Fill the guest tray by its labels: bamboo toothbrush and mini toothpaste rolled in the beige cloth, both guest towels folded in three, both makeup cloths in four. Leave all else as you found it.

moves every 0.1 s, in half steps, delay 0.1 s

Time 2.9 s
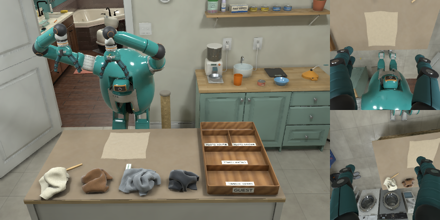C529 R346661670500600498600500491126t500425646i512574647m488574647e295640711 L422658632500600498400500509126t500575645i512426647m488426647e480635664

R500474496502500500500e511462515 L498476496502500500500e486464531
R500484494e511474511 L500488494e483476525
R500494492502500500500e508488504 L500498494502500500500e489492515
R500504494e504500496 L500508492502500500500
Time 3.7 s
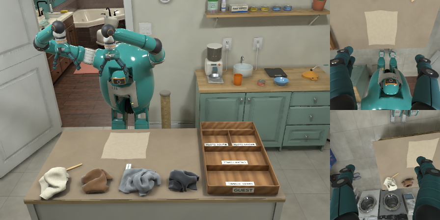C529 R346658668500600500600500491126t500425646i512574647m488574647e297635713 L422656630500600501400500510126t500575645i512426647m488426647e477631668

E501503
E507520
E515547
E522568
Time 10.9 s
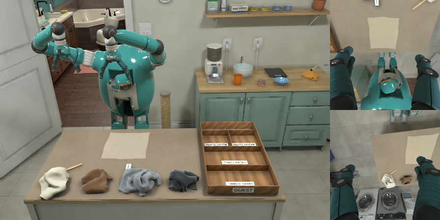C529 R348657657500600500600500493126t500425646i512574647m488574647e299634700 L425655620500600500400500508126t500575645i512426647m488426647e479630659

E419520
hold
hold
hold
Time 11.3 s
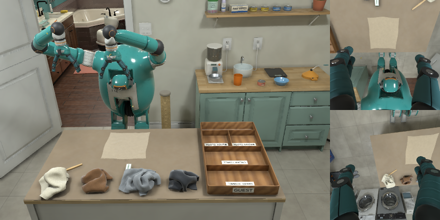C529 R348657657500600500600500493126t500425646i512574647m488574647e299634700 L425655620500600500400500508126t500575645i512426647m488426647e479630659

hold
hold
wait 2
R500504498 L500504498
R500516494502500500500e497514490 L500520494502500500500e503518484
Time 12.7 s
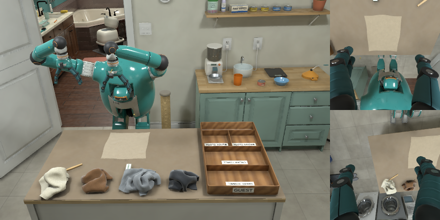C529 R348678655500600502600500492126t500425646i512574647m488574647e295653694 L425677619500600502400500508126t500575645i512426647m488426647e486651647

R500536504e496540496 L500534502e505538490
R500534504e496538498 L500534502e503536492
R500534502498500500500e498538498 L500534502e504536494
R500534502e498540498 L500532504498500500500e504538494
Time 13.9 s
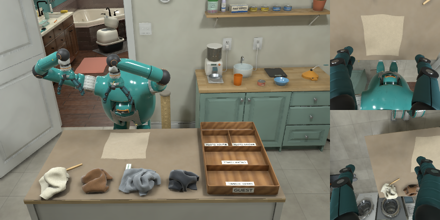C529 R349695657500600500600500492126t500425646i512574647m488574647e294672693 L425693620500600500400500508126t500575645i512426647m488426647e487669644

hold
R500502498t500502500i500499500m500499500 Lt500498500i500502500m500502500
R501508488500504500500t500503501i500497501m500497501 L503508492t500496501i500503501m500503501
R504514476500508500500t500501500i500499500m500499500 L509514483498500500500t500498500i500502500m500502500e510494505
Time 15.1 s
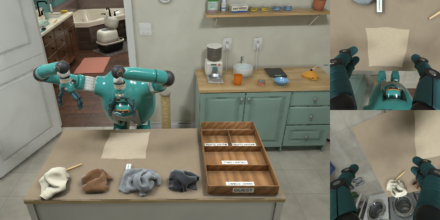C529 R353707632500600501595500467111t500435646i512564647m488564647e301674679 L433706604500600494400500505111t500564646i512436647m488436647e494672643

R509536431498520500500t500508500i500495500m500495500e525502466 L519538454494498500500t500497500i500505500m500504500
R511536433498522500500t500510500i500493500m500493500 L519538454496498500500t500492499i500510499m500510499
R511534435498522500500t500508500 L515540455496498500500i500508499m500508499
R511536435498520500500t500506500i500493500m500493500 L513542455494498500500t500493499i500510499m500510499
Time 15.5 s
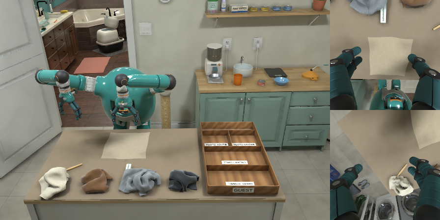C529 R355713619500600501589500454097t500444646i512557647m488557647e305674673 L437713595500600491400500504097t500557646i512444647m488444647e495676642

R511536439498518500500t500505500 L509540459t500494500i500504500m500504500
R510538445500518500500t500506500i500493500m500493500 L509536463496498500500t500494500i500505500m500505500
R510538445500518500500t500506500 L505538463t500493500i500505500m500505500
R510540445498518500500t500507500i500493500m500493500e530510470 L501542464496500500500t500493500
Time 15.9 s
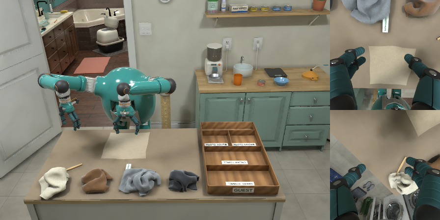C529 R357722606500600501581501442083t500450646i512550647m488550647e312678665 L439722586500599488400500503083t500550646i512450647m488450647e495680640

R508546445498518500500t500506500i500489500m500489500e530512472 L499546462t500493500i500505500m500505500
R508550445498518500500t500506500i500493500m500493500 L501548462496500500500t500493500i500505500m500505500
R510554445500518500500t500506500i500489500m500489500 L499552462t500494500i500505500m500505500
R512554445500518500500t500506500i500493500m500493500 L497548464496500500500t500494500i500505500m500505500
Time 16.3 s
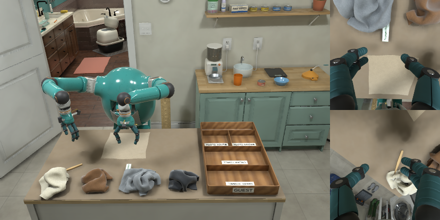C529 R359733592500600501571501430065t500458646i512540647m488540647e321683655 L439733576499599486400500503067t500541646i512457647m488457647e492687636

R510552447498518500500t500510500i500489500m500489500 L497548466496500500500i500505500m500505500
R508550449498518500500t500505500i500497500m500497500 L499548466496500500500t500495500i500505500m500505500
R507546455498516500500t500501500 L500544470i500505500m500505500
R505540462498512500500t500505500i500495500m500495500 L500538474498500500500t500496500i500505500m500505500
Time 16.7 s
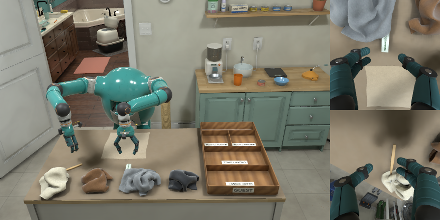C529 R361744581500600501561501421051t500465646i512533647m488533647e330690648 L439744569499599484400500503056t500536646i512463647m488462647e488693634

R504532470498510500500i500495500m500495500 L500530480i500505500m500505500
R504524476500508500500i500495500m500495500 L499524484498500500500i500501500m500501500
R503514486500506500500t500506500i500495500m500495500 L499514490t500493498i500505499m500505499
Rt500505499i500496499m500496499 Lt500498500i500501500m500501500
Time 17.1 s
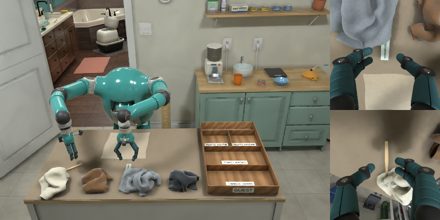C529 R362750575500600501556501417041t500471646i512528647m488528647e336694645 L439749565500599483400500503049t500532645i512466647m488466647e486696633

Rt500502500i500498500m500498500 Lt500501500i500502500m500502500
Rt500506498i500496499m500496499
Rt500501500i500498500m500498500 L500500500t500502500i500501500m500501500
R500508498t500503500 L500508502m500501500
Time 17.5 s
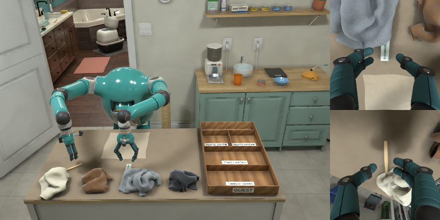C529 R362750576500600500556500417033t500475645i512525646m488525646e336694645 L439749565499599483400500503047t500532645i512468646m488468646e486696633

R498520496t500499501 L500520504504500500500t500499500i500501500m500502500
R496530494t500502500i500499500m500499500e500510500 L500530506506500500500t500497500i500502500
R496536494500502500500t500499500e500510500 L499538508508498499500t500499500
R498538494 L501540510508498499500t500497500i500502500m500502500
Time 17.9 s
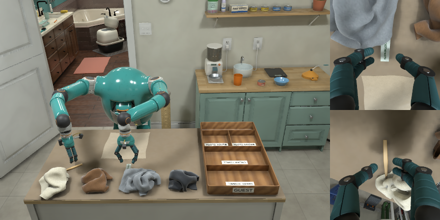C529 R361756574500600500555500417030t500476645i512523646m488523646e336696645 L438755567500599487400500502044t500531645i512469646m488469646e486699632

R496540494500502500500t500499500 L501538508508500499500t500501500i500501500m500501500
R498534494 L500532506t500501500
R498528498 L500528504502500500500t500501500
R500522500 L502520502502500500500
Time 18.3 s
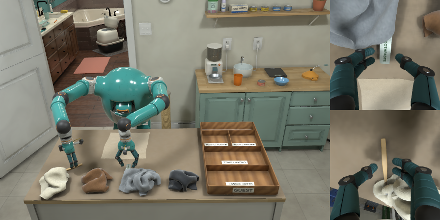C529 R361763574500600500555500416031t500475645i512523646m488523646e336701644 L439762568500600491400500502044t500531645i512470646m488470646e485703632

R500518500 L500516502
R500516500 L500514500
R500514500 L500512500
R500510500 L500508500
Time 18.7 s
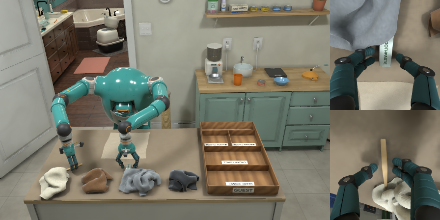C529 R361767573500600500555500416031t500475645i512523646m488523646e336702644 L439765568500600492400500502044t500531645i512470646m488470646e485704632

R500508500 L500506500
L500504500
hold
Ri500500501m500500501
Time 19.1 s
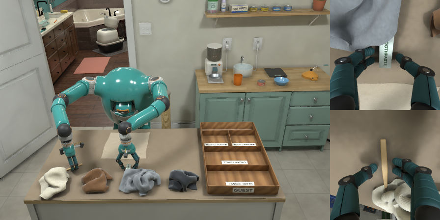C529 R361767573500600500555500416031t500475645i512523646m488523646e336703644 L439766568500600491400500502044t500531645i512470646m488470646e485705632

hold
Rt500502501i500499501m500499501 Lt500498500i500502500m500502500
Rt500505500i500495500m500495500 Lt500495500i500505500m500505500
hold
Rt500504499i500497499m500497499 Lt500499500i500501500m500501500
Rt500509497i500494498m500494498 Lt500495499i500504499m500504499
Rt500515495i500490497m500490497 Lt500499500i500501500m500501500
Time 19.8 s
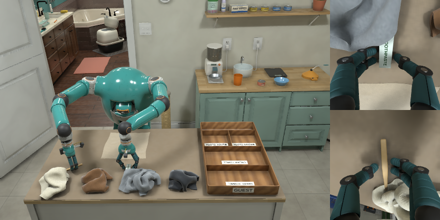C529 R361767574500600500555500416025t500477646i512519647m488519647e336703644 L439766568500600491400500502036t500527645i512474646m488474646e485705632

Rt500514495i500490497m500490497 Lt500494498i500505499m500505499
Rt500508497 Lt500500501i500500501m500500501
Rt500502500i500498500m500497500 Lt500498500i500501500m500501500
Rt500505499i500496499m500495499 Lt500501501i500500501m500500501
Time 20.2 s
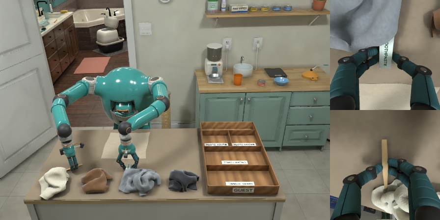C529 R361768573500600500555500416010t500487643i512513645m488513645e336703644 L439766568500600491400500502030t500524645i512477646m488477646e485705632

R500502500t500509497i500493498m500493498 Lt500496500i500505500m500505500
Rm500492497
Rt500510496i500492497m500491497 Lt500495499i500504499m500504499
Lt500489497i500507498m500507498
Ri500492497 Lt500487495i500509497m500510497
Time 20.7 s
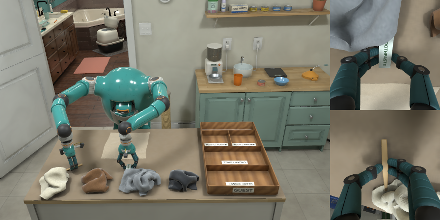C529 R361768573500600500555500416009t500487643i512513645m488513645e336703644 L439766568500600491400500502023t500520645i512481646m488480646e485705632

Lt500486495i500510497m500510497
Li500512496m500512496
Lt500487495
hold
hold
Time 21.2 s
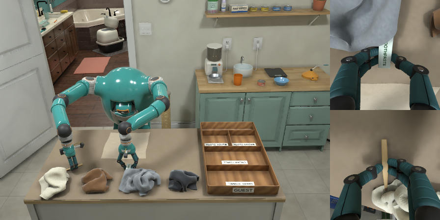C529 R361768573500600500555500416009t500487643i512513645m488513645e336703644 L439766568500600491400500502021t500519645i512481646m488481646e485705632

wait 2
R504502504 L500500504
R510502505 L501500508
R515502509 L501498512
R519502511 L501498516e516488505
R521502510 L499498518
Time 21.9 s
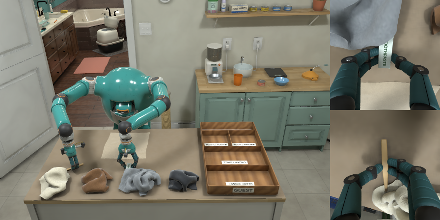C529 R363768575500600500555500416009t500487643i512513645m488513645e335702644 L439766570500600491400500502021t500519645i512481646m488481646e488704632

R521502512 L499498518
R521502512 L502498520
R521502512 L500496522
R521500514 L500496522
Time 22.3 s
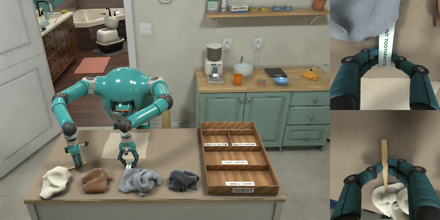C529 R367768577500600500555500416009t500487643i512513645m488513645e335701644 L439766575500600491400500502021t500519645i512481646m488481646e492702633

R521500514 L500498524
R523500514e500490502 L500498526
R523498516e500488502 L502496526
R521498514e500490502 L502496526
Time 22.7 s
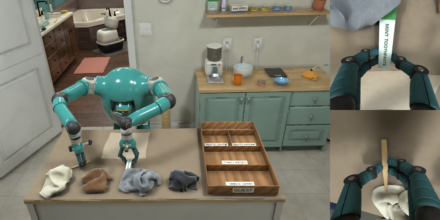C529 R371768580500600500555500416009t500487643i512513645m488513645e334700644 L439765580500600491400500502021t500519645i512481646m488481646e495701634

R519496511 L500494524
R515496509t500507498i500494499m500493498 L500494522
R513494507t500506498i500496499 L499492518
R510488505t500507497i500496499m500494498 L501488514
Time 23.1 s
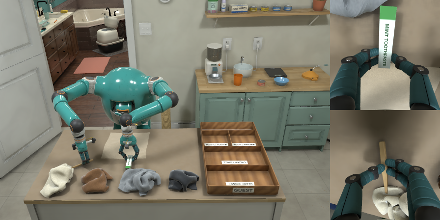C529 R376766583500600500555500416000t500491642i512508644m488509644e335698645 L439764586500600491400500502021t500519645i512481646m488481646e499699635

R508484505t500509496i500495499m500493498 L501484512
R506484504 L499484510
R504486502 L501486508
Rt500510496
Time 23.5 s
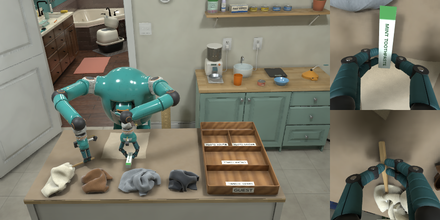C529 R377764584500600500555500416000t500491643i512507644m488509645e335697645 L439761588500600491400500502021t500519645i512481646m488481646e500698636

Rm500493498 L500498502
hold
Rt500511495i500495499
hold
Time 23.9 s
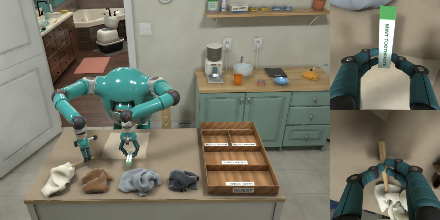C529 R377763584500600500555500416000t500491643i512507644m488508645e335696645 L439760588500600491400500502021t500519645i512481646m488481646e500697636

Ri500494498m500492497
hold
Rt500512494m500491497 L500500500500498500500
R500498500500502500500 L498500504500492500500
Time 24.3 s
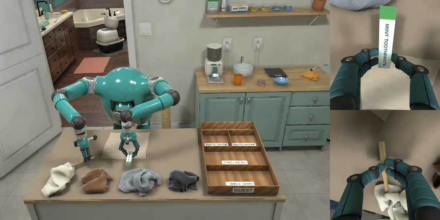C529 R377763584500600500555500416000t500491644i512507645m488508645e335696645 L439760588500600492400500502021t500519645i512481646m488481646e500697636

R500496500500502498500 L495498508500486500500
R500494500502502498500 L493496511500484500500
R500496502502502498500 L493496511500482500500
R500496502502502498500 L493498511500478500500
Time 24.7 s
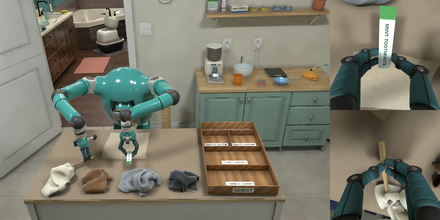C529 R377762584501600501553500415000t500491644i512506645m488508645e335696645 L438760590501600492400500492021t500519645i512481646m488481646e500697636

R500494500502504496500 L491498513500476500500
R500494500 L489496515500474500500
R500494500502502498500 L489494517500472500500
R500492502502504496500 L489496517500472500500
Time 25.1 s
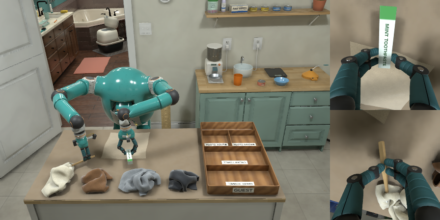C529 R378761584503600502552500414000t500491644i512506645m488508645e334696645 L436759593502600492403500476021t500519645i512481646m488481646e499696636

R500492502502504496500t500513493i500495498 L489496517500472500500
R498492500502504496500 L487496517500470500500e492488501
R500492500504504496500 L487496519500470500500e492488501
R498492500504504496500 L487496519500470500500e490492499
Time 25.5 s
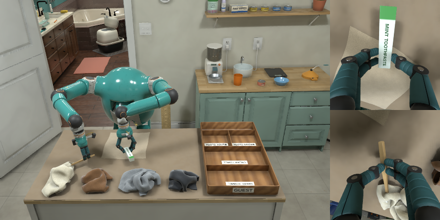C529 R378759584507600503549500413000t500491644i512506645m488508645e334696645 L433758597504600492412500452021t500519645i512481646m488481646e497694636

R500492502502504496500 L487496517500468500500e490494499
R500492502502504496500 L487496517500468500500e490494499
R500492502504504496500 L487498517500470500500e488492499
R500490500504504496500 L485500517500472500500
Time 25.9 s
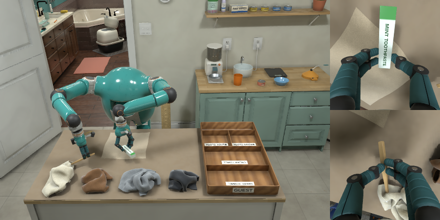C529 R378757585510599505547500411000t500491644i512506645m488508646e333696646 L431757601506600493426500432021t500519645i512481646m488481646e495692636

R500490500502504494500 L483500517500472500500
R500488502502506494500 L483500517500470500500
R500490502504506494500 L483502519500466500500
R500488502503506492500 L482504523502464500500
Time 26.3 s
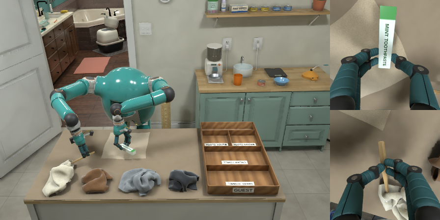C529 R378755585515599507543500410000t500491644i512506645m488508646e332696646 L427757605507600495444500417021t500519645i512481646m488481646e492691635

R500486502503506492500 L480504524502464500500
R502486502503506492500 L478504522500464500500
R502486504503508492500t500514493i500496499m500492497 L478504522500464500500
R500486504503508492500 L479506520500466500500
